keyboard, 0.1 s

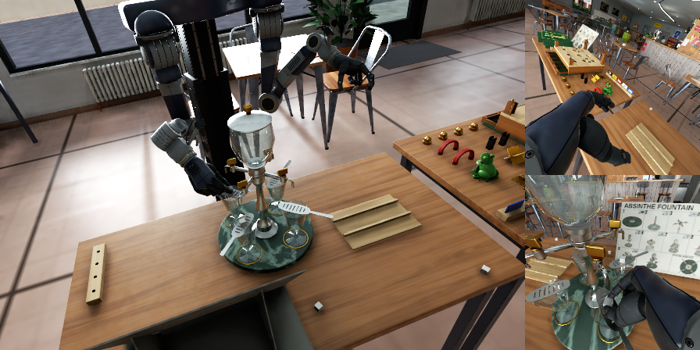R -167 601 736, 57 80 17, 29 -1 -96, 5, tips 15 32 125, 16 58 126, 7 45 64, -10 42 57, -22 41 52. L 277 452 1051, -3 58 -82, -100 0 4, 85, tips 15 4 124, 24 -96 126, 7 -96 125, -10 -40 66, -21 -39 59. Base. Camera 765, -6 61 79, 99 10 0

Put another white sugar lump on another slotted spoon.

R> f1 x5 L> x1
